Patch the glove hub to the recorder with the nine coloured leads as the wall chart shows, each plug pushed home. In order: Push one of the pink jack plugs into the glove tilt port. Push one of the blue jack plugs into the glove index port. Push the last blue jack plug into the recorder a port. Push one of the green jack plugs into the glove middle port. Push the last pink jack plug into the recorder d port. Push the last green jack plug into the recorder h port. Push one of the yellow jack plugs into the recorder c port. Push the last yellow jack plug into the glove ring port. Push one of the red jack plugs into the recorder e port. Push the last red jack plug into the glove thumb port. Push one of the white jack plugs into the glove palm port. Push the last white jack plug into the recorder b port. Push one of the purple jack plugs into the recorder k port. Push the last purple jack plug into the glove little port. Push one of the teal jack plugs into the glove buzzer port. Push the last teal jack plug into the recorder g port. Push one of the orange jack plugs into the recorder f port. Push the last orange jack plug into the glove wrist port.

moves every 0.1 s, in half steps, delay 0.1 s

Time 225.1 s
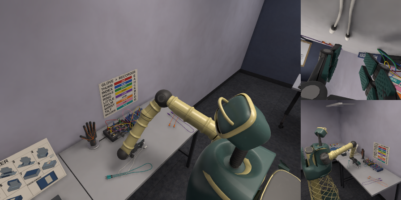C535 R484769492543537582411500546050e525653478

hold
hold
R503504503502500499484
R509510505506498498500
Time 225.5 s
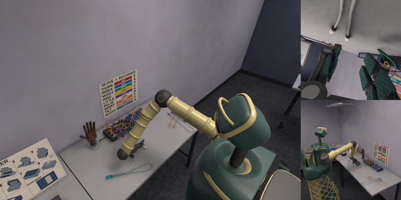C535 R484770492543537583411500546050e525654477

R510514504507498495500
R510514503505498496500
R510514504506498498500
R511516506506500498500
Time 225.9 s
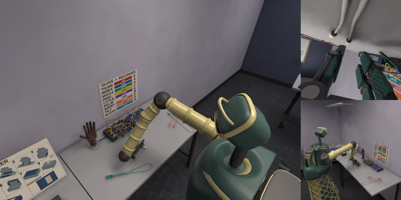C535 R486773494542531585410500544034e523656476

R512518508504500498500e497520503
R512518513e505514511
R508514510e503510507
R503510503e499510503
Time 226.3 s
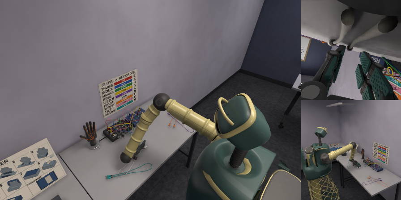C535 R488777496542530585410500544034e523660477

hold
hold
hold
R507500495500496500500
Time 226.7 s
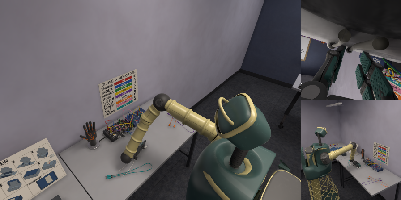C535 R488777496542530586410500544034e523660477

R514498492499494498500
R513498495497496499500
R504502498
hold
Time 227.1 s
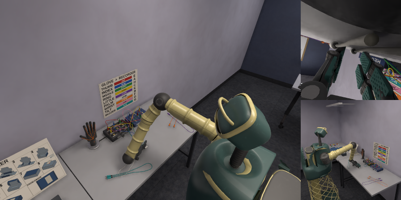C535 R490777495540530587409501542034e523659477

hold
hold
R499502498500500500466
hold
